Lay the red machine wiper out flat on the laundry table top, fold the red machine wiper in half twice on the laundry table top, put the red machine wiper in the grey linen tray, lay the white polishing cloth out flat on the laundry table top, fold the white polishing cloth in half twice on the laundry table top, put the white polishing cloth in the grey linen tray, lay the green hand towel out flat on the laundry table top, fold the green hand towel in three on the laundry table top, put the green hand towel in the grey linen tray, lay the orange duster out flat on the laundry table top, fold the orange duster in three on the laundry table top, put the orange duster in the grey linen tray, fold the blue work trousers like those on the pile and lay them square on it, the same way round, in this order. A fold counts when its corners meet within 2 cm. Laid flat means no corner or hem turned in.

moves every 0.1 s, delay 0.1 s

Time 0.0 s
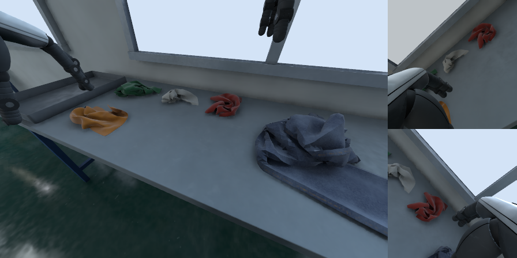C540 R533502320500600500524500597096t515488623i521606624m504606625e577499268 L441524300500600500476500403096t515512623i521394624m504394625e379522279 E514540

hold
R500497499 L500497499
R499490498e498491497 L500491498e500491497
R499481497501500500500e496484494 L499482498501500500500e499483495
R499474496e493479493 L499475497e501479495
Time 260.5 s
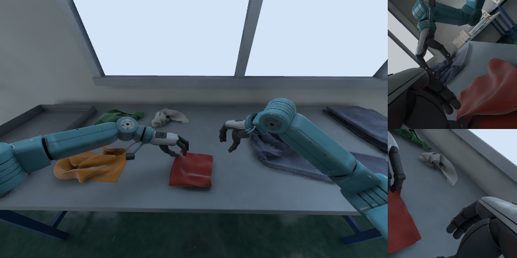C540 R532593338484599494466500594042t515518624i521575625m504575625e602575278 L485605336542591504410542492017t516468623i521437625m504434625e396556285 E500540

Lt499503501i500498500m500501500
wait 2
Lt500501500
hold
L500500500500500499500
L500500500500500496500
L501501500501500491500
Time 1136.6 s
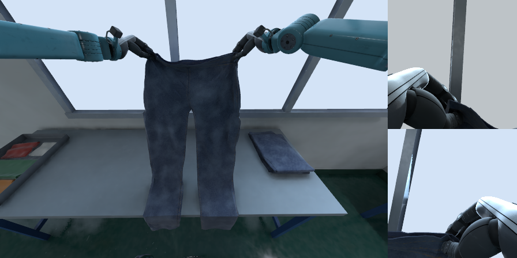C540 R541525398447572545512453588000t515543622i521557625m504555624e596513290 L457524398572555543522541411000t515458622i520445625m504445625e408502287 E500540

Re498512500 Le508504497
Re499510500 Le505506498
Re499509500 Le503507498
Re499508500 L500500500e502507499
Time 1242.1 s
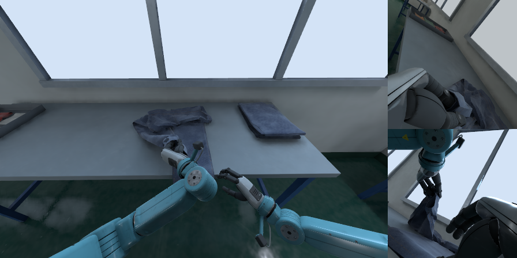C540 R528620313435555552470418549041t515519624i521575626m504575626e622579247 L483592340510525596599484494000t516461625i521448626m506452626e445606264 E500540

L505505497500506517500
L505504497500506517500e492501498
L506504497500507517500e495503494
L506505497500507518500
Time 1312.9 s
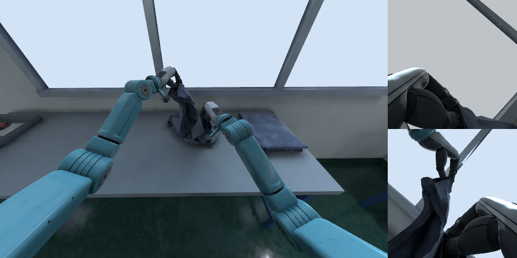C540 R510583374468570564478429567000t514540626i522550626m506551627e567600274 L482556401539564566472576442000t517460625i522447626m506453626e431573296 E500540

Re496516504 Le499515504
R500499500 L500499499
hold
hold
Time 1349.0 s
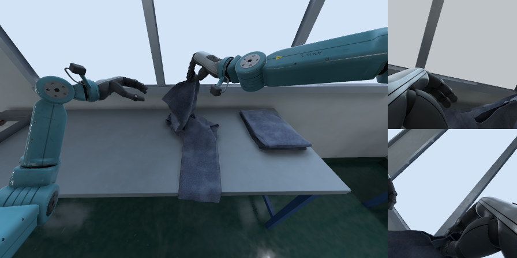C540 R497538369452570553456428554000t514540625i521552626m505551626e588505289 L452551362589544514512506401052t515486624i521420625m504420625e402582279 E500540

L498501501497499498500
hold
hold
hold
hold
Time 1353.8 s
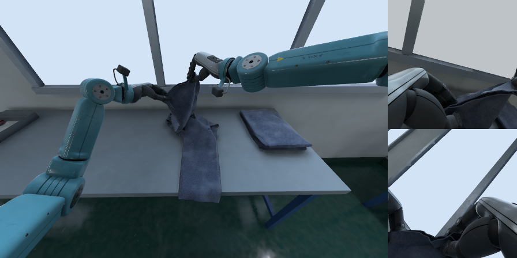C540 R497539368451569553455428553000t514540625i521552626m505551626e589507289 L474557365588547509513494401000t516456620i520442623m504441622e414582285 E500540

Lt502487494i500512496m500504499
Lt502486494i500513496m500505500
Lt501485493i499514495
Lt501484493m500505499
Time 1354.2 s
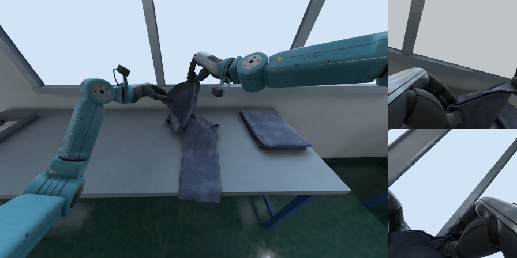C540 R497539368451569553455428553000t514540625i521552626m505551626e589507289 L474557365588547509513494401000t517456620i521442624m504444623e414582285 E500540

Li499515494
Lt502483492m501505498
Li499516494
Lt502482492
R502500498 L501499499503501502500
R505501495500501501500 L503496497508502506500
R508502494 L504494495512502509500i500517494m500505498
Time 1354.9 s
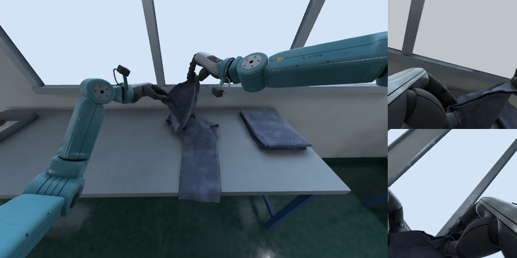C540 R498539368451570553455428553000t514540625i521552626m505551626e589507289 L474557365587548509513496401000t516456621i520442624m505446623e414582285 E500540

R509502494500501502500 L504492494513502510500
R509502494500501502500 L504493494513503510500t502481491i500517493
R509503493500502501500 L504493495514503510500t502480491i499517493m500506498
R509503493501502501500 L504493495514503509500
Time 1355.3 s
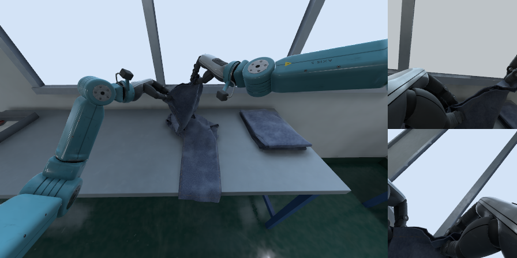C540 R501540365450568554458427554000t514540625i521551626m505551626e594508287 L476555363580558517508518402000t517456621i521442625m505446623e412581285 E500540

R510502493 L504493495513503509500
R510503493500501501500 L504494495513503510500t502479490i500518492m500506497
R510503493500501501500 L504494494513503510500
R510506492500501501500e510503494 L505496492513503509500i500519492
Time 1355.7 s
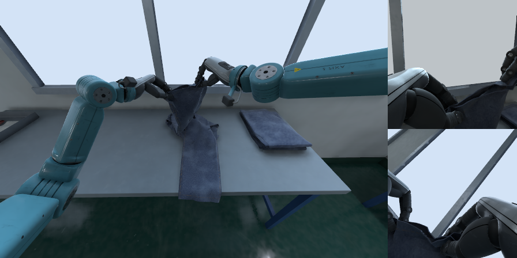C540 R505541363450567555460426554000t514540625i521551626m505551626e598510285 L477552362573564525501535406000t516456622i520442625m504446624e411581284 E500540

R512509490500501501500e512505494 L509500490513503510500
R513512488500502502500e515508493 L511504489513503510500
R514513486 L512504487514503509500
R514515486500501501500 L512506486513503509500
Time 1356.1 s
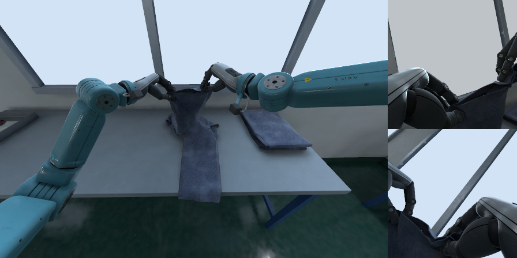C540 R510545358450566556463425555000t514540625i521551626m505551626e605513282 L481552358563568536489554416000t518456622i523442625m504447624e409583282 E500540

R513513487500501501500 L511504487513503510500
R513514487500501501500 L511505486513503510500
R513514487500502501500 L511505486513503510500
R514514487500502501500 L512505487513503509500
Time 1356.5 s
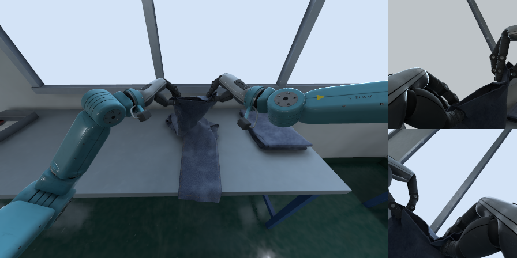C540 R515550353450565557465424555000t514540625i521552626m505551626e610517280 L485554353556569546479565427000t518456622i523442625m504447624e408585280 E500540

R514514487500501501500 L512505487514503509500
R511511490 L509503490511503508500
L504501495
R501501499500501500500 L500500499501500501500
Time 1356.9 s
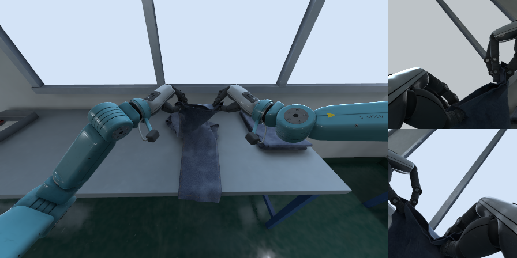C540 R520555348450564558467424556000t514540625i521552626m505551626e615523276 L489556348549566556467574441000t518456622i523442625m504448623e408587278 E500540

Re499496500
R501500500
hold
hold
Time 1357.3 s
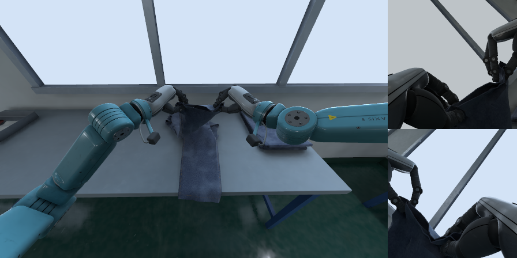C540 R521556348450564559468423556000t514540625i521552626m505551626e615522276 L490555348549566557466574442000t518456622i523442625m504448623e408587278 E500540

hold
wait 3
R501509493501500500500 L499509493
R501518485 L499518485501499499500
R501522480501501501500 L499522481
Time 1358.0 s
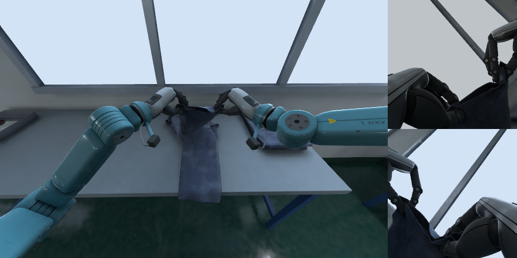C540 R521559345450563559468423555000t514540625i521552626m505551626e616525276 L490559345549566557467575443000t518456622i523442625m504448623e408590275 E500540

R500521481502501501500e503514500 L498522481501499499500
R500521481 L499522481501499499500
R500521481501501500500 L499522481501499499500
R500523481501501500500e504525499 L499522481501499499500
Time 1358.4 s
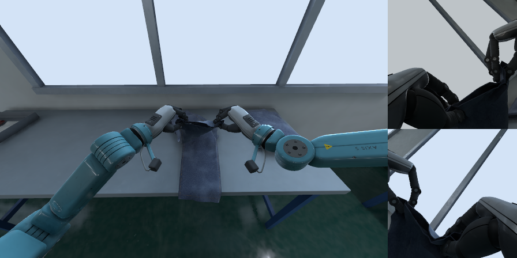C540 R521569337450561561470421554000t514540625i521551626m505551626e618533276 L490569337549564559469576444000t518456622i523442625m504448623e407598264 E500540

R500523482501501500500 L499521481
R501523482501501501500 L499522480501499500500
R501522481502501501500 L499522480502499499500
R501523481 L500522480
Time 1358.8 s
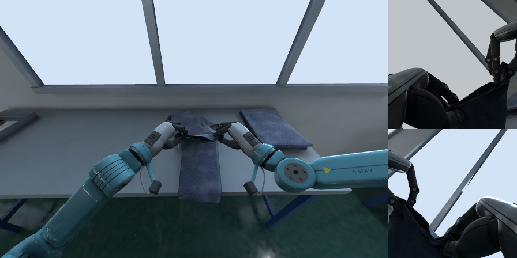C540 R521577329450559563472420553000t514540625i521551626m505551626e619542275 L490578329549562561470578445000t518456622i523442625m504448623e407605251 E500540

R500522482501501500500 L500522482501500499500
R500522485501501501500e500524497 L500522486501500499500
R501522488502501501500 L499522489501499500500
R501523490 L499522491502499500500
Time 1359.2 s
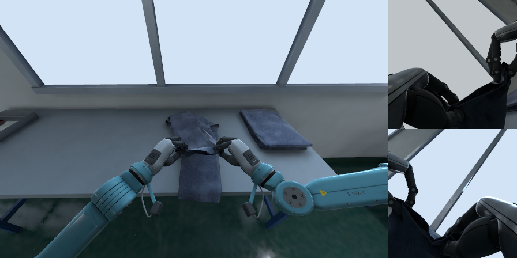C540 R521585323450558565473419552000t514540625i521551626m505551626e619548275 L490585323549560562471579446000t518456622i523442625m504448623e407607241 E500540

R500523491502500500500 L499521492502499499500
R500523491 L499521491
R500524491501501501500 L499521491501500499500
R500523491501501501500 L499522491502500499500
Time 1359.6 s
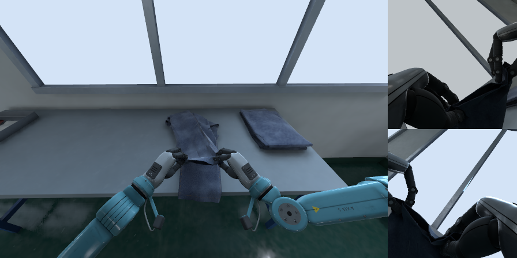C540 R521594319450556566474417550000t514540625i521551626m505551626e618556274 L490594319549559564473581447000t518456622i523442625m504448623e409610230 E500540

R499523490502501500500e496521495 L499523491502499499500
R500523490502501500500 L500523491
R501523491 L500522491501499499500
R501522491501500501500 L499522492502499499500
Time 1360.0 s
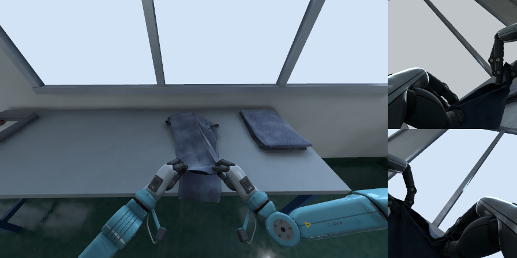C540 R520605315450553568476416548000t514540625i521551626m505551626e615567272 L490605315549556566474582449000t518456622i523442625m504448623e413611217 E500540

R501522491502500501500 L499521492
R501523490 L500521491501500500500
R501523490501501500500 L500521491501499499500
R501522490501501501500e491515500 L499521491502499499500
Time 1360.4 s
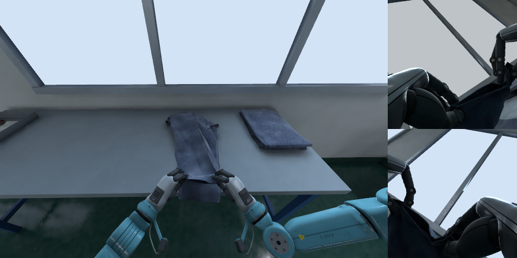C540 R521614311450551570477414546000t514540625i521551626m505551626e613573271 L490614311550554568476584451000t518456622i523442625m504448623e418611209 E500540

R500521491502501501500e491513501 L499520492
R500513494 L499513495
L499505498
R501501500
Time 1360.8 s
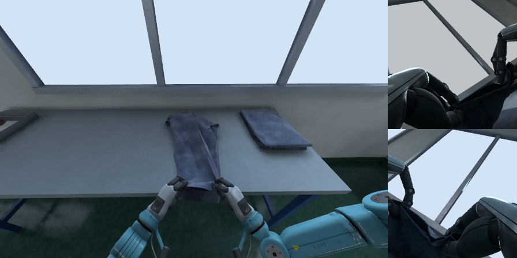C540 R521619309449549571478413544000t514540625i521551626m505551626e610577271 L490620309550553569476585452000t518456622i523442625m504448623e421611205 E500540

hold
hold
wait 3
R500507499501502500500 L498505501501500499500
R499513497502504499500 L498511500502500499500
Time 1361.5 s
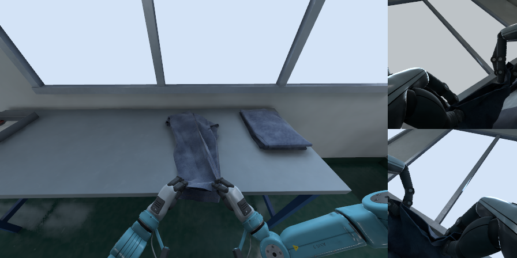C540 R520620309450549572479413544000t514540625i521551626m505551626e609578271 L489621309550552569477585453000t518455622i523442625m504448623e421611205 E500540

R498516497502505499500 L498515500502500499500
R498516497502505500500 L498515500502500499500
R499517496503505500500 L498515500502500499500
R499517496503505500500 L498514500502499499500
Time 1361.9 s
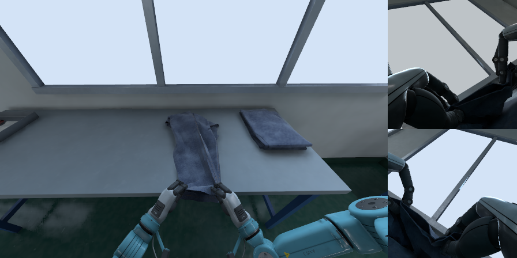C540 R520626308454547576481412543000t514540625i521551626m505551626e606583270 L489626309550550571478586455000t518455622i523442625m504448623e424611204 E500540

R499517496502505499500 L498514500502499499500
R499515496502504499500 L497514500502500499500
R500510497
L498503501
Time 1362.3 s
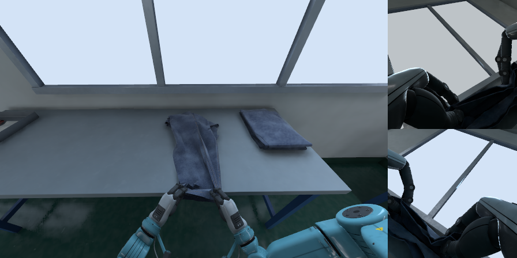C540 R519632306459544580483410540000t514540625i521551626m505551626e601590268 L488632309551547572479588457000t518455622i523442625m504448623e427611204 E500540

R502501500500501500500
hold
hold
R500499501t504529487i498481491m500491495e499498504 L499497502t500482492i497517493m500504498
R500497502t503518493i499489495m499495497 L499496503t499493497i498510496m500500499
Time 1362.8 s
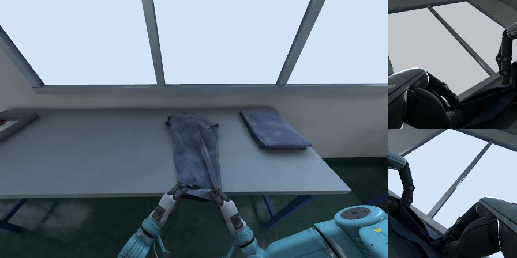C540 R519633306459543580484410540000t514540625i521551626m505551626e600591268 L489632309551547572479588458000t518455622i523442625m504448623e427612204 E500540

R500495503t501501498i500505500m499505499 L500495504t497510502i499498500m500490502
R500495502t501500499i499501499m499502499 L500494504i499499500m500493502
R500496503t501494499i499506499m500507499 L501494503t498517503i499493500m500489502
R500496502t501496500i500503499m500503500 L501495502t498511502i500497500m500497501
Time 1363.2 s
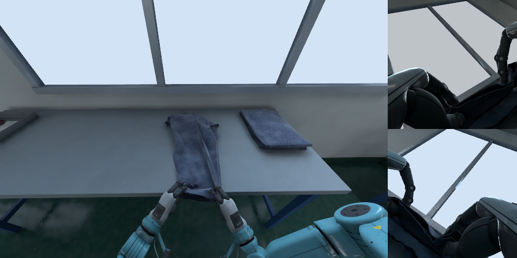C540 R519631307460544580484410540000t514540624i521555626m504555625e601590269 L489630310551547572479588457006t516462623i521441625m504441625e427612205 E500540

R501496497t501491500i500509499m500507500 L499496498t499514501i500493500m500494500
R502496492t500496500i500504500m500503500 L498496493t500503500i500498500m500499500
R503497488t500493500i500507500m500507500 L497496489t500504499i500494500m500494499
R503497487t500497500i500503501m500503500 L497497487500499500500t500498500i500498500m500498500
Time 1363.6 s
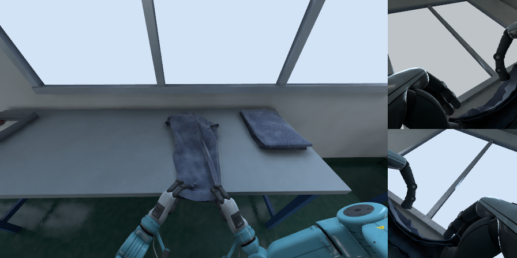C540 R520629305460544580484410541015t515532624i521562625m504561625e602589268 L488628308551547572479588457026t515475625i521434625m504435626e425611202 E500540

R504499486499500500500t500493500i500507500m500508500 L497499484501496500500t500504500i500493500m500493500
R503500484498500500500t500497500i500503500m500503500 L498501480501493501500t500501500i500497500m500497500e524490469
R503501482498500500500t500493500i500507500m500507500 L499502477501491501500t500507500i500493500m500493500
R503501484498501500500t500489500i500511500m500511500 L499503479500491501500t500511500i500489500m500489500
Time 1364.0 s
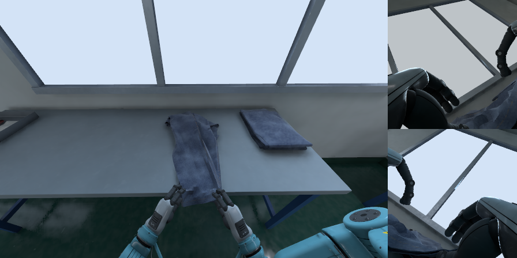C540 R521629300460545580483411542026t515526624i521568625m504568625e604589266 L487628302547547575481588457034t515477625i521429625m504429625e430608195 E500540

R502501491t500485500i500514500m500514500 L499502487500494501500t500511500m500489500
R501500497499500500500
Rt500494500
Li500499500
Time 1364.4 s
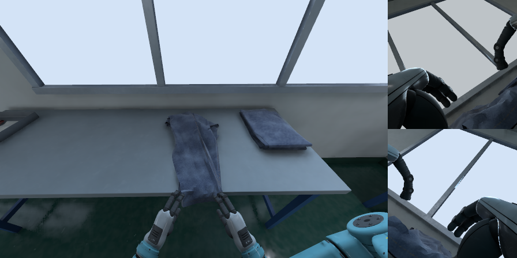C540 R522629295460547579484412544055t515512624i521582625m504582625e605590263 L486629297539547579484588456056t515489625i521418625m504417625e438604186 E500540

hold
hold
hold
L501500500
hold
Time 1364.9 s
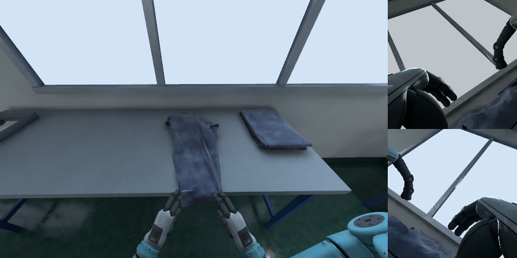C540 R522629295460547579484412544057t515511624i521583625m504583625e605590264 L486629297540547579484588456057t515489625i521418625m504417625e438604186 E500540

hold
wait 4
R499507506t500497500i500504500m500504500 L497489504497500501500t501498500i500501500m500501500
R499513512499500500500t500498500i500502500m500502500 L494479509493499503500t501493500i500505500m500502500
R498515515498500500500t500494500i500506500m500506500 L492474511491499504500t500495500m500505500
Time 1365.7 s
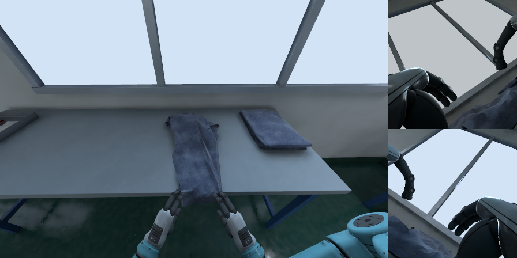C540 R522631297460547579484412544060t515509624i521585625m504585625e604591264 L486626298539550577483587453056t515488625i521418625m504417625e435604187 E500540

R497514515498500499500t500498500i500502500m500502500 L491474510491499504500t500495500m500503500
R496514515t500494500i500506500m500506500 L491474510492498504500t501486498i500509499m500506499
R497514515499500499500t500494500i500506500m500506500 L492476510492498504500t500497500i500504500m500504500
R499509513499500500500 L495484513492499504500t500497500i500504500m500503500
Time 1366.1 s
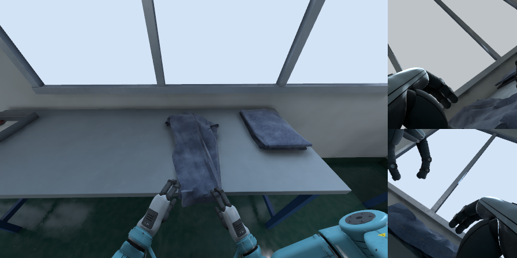C540 R521636303461549578483413546068t515506624i521588625m504588625e601592265 L482617301535560572479580443042t516480624i521424625m504422625e427605190 E500540

R500503511t500499500i500501500m501501500 L497491515493499503500t500499500i500503500m500503500
R500500510t500499500i500500501m501500500 L498494517494499503500t499502500i500499500m500502500
R500500510i500500501 L499494517494499504500i500499500m500502500
R500500510i500501500 L499495517494499504500
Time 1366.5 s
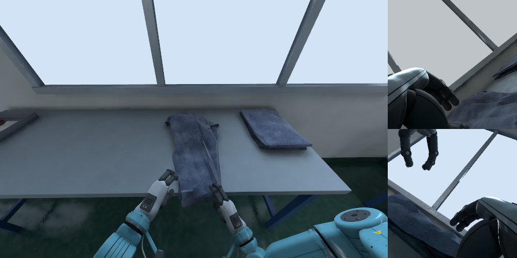C540 R520638308460549578483413546077t515501624i521593626m504593625e600591267 L481612308530570565476571434036t515478624i521428625m504426625e420610204 E500540

R500500510i500500499 L499495516494499503500t500501500m500499500
R501500510 L499495516494500503500t500499500m500501500
R501500509t500503500i500499500m500497500 L499496518493499504500t500497500i500502500m500503500
R500497505t500502500i500498500m500499500 L499501523491498505500m500501500
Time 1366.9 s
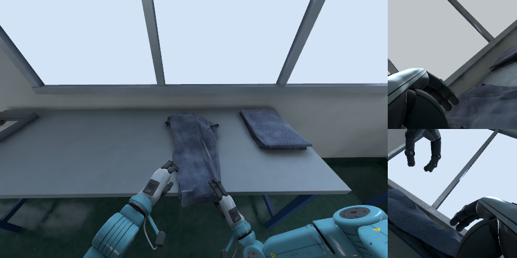C540 R521639312460549578483413546078t515500624i521593625m505593625e600591268 L480610315525577558473563428037t515479624i521427625m504427625e419613217 E500540

R501493500t500508501i500494501m500498500 L500507528489498507500t501490498i500506499m500503499
R502491497t500503500i500498500m500498500 L500510531488499507500t500499500i500501500m501500500
R501490497t500507500i500494500m500492500e505494502 L499510532487499506500t500494499i500504500m500503500
R501490497t500510500i500490500m500488500e504494503 L499510532486500505500t500503501i500499501m500501501
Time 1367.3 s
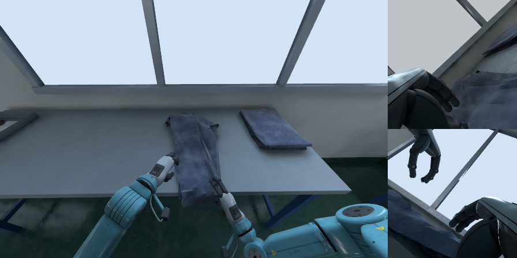C540 R521636313461549577483413547069t515506625i521589626m505590625e601590268 L479613325517586547470551419028t516473623i521431625m504429625e422614231 E500540

R501491497t500505500i500497500m500498500 L499511532486500505500t500503501
R501492497t501514499i500491500m500497500 L499512532487500505500
R501493497t500501500i500497500m500496500 L499512532487500505500i500499500
R501495498t500505500i500491500m500489500 L499512532487500504500e505484542
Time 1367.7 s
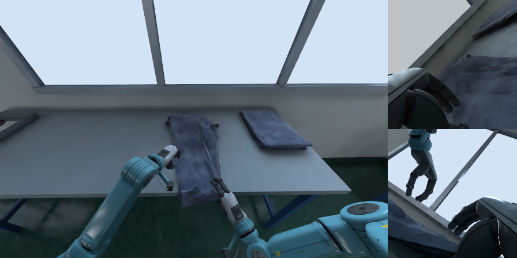C540 R522632311461549577483413547049t516517624i521580626m505582625e603587269 L479619339509596527467528410030t515476624i521431626m504430626e427610255 E500540

R500497499t499507500i500489500m500488500 L499511530488500504500e499480541
Rt500503500i500497500m499500500 L498507519492500503500e496485527
Rt501513498i500492498m500498499
Rt500502500i500497500m500496500
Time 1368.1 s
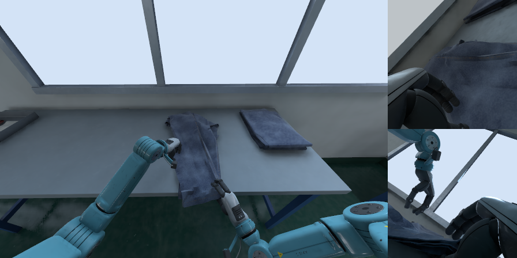C540 R522631311461549577483413547037t515521624i521572626m504574625e604587268 L478622348505599512466513407031t515476625i521430626m504430626e426604266 E500540

Rt500503500m500495500
Rt499498500i500501500m500499500
Rt500510498i500494498m500498499
Rt500501500i500499500m500498500
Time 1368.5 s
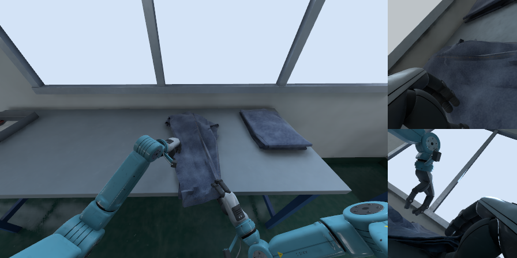C540 R522631311461549577483413547029t515525624i521568625m504569625e604587268 L478622348505599513466514407031t515476625i521430626m504430626e426604266 E500540

Rt500504500i500497500
Rt500496501i500503501
hold
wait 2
R501502499t500501500i500499500 L500506504498495501500
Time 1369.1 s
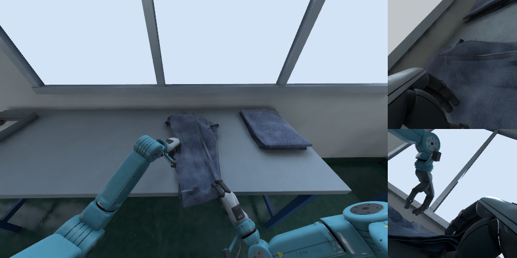C540 R522631311461549577483413547027t515526624i521568625m504568625e604587268 L478622348505599513466514407031t515476625i521430626m504430626e426604266 E500540

R501503499t500505500i500495500m500496500 L499511508495490501500e507496508
R501504498 L498513509494488502500e503492513
R501504498t500505500i500495500m500495500 L497513508494488502500e501491514
R501505498t500505500i500495500m500495500 L498514508494488501500e502491514
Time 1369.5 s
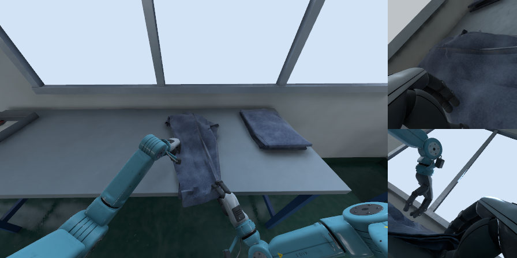C540 R522632310461549577483413547020t515529624i521564625m504565625e604587268 L478626351502600508476508403031t515476625i521430626m504430626e428603269 E500540

R501504498t500504500i500495500m500495500 L499513508494489501500e503490514
Rt500504500i500495500m500495500 L500511505496493501500e501492509
R500501500t500505500i500494500m500495500 L500509502e497496504
Rt500505500i500494500m500495500 L500509500e495499501
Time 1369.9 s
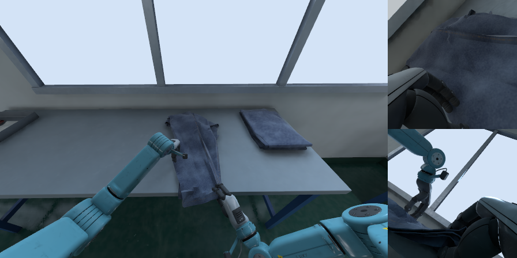C540 R522634309461549578483413546009t515534625i521557626m504558625e603588268 L477632353500600499491499400031t515476625i521430626m504430626e429599274 E500540

Rt500505500i500494500m500495500 L500508500e495499500
Rt500506500i500493499m500494500 L500506500e496499500
Rt500508499i500492498m500494499 L499505500m500499500
Rt500504499m500493499 L497505504
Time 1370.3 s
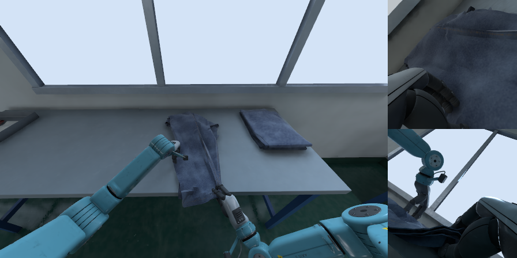C540 R522634310461549578483413547003t515535626i522553626m504554627e603588268 L477634354500600500491500400030t515476625i521431625m504431625e427598275 E500540

Rt500511497i499493498m500496498 L495505508
Rt501521493i498488495m500494496 L494505510
Rt502529489i498483493m501492495 L494504510i500497501m500498501
Rt502525491i498485494m501492496 L493504510
